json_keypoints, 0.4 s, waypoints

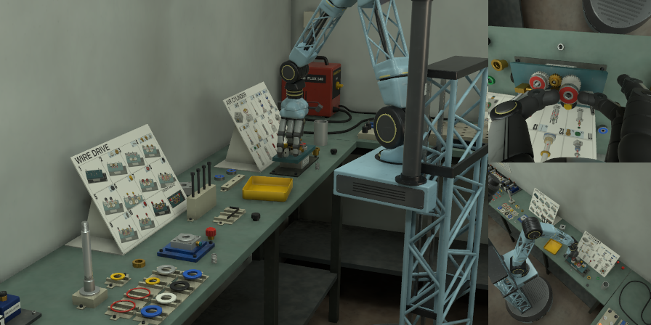R 546 -162 112, 4 -12 -99, -24 96 -13, 29, tips 0 -29 158, 30 94 176, 0 23 161, -30 95 177. Base. Camera -812 2098 809, 55 -78 -28, -82 -57 -1
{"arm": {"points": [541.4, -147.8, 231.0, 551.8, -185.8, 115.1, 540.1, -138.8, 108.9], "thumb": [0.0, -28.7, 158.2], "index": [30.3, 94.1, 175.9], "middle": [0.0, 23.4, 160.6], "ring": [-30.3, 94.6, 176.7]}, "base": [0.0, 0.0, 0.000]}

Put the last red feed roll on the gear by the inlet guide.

{"arm": {"points": [541.5, -150.0, 216.6, 550.3, -179.4, 99.3, 542.2, -146.5, 95.4], "thumb": [0.0, -19.2, 153.2], "index": [30.3, 94.2, 175.8], "middle": [0.0, 11.0, 155.7], "ring": [-30.3, 94.5, 176.7]}, "base": [0.0, -0.1, 0.000]}
